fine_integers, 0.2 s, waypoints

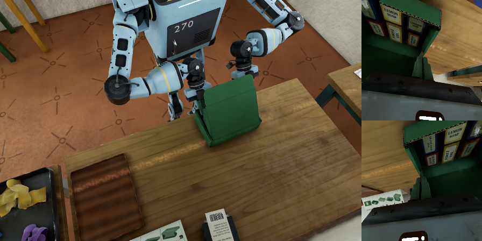R 424 -128 146, 60 -4 -80, 12 99 4, 2. L 438 103 146, 60 -4 -80, 1 100 -4, 2. Base. Camera 846 -425 999, -44 19 -88, 45 89 -3
42402,-12808,14594,1642,24946,-41,198,43790,10264,14591,-55,24996,-557,197,0,0,0

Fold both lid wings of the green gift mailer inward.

42382,-13035,14586,1245,24848,-123,2298,43787,10262,14789,-76,24963,-559,0,3,14,-1
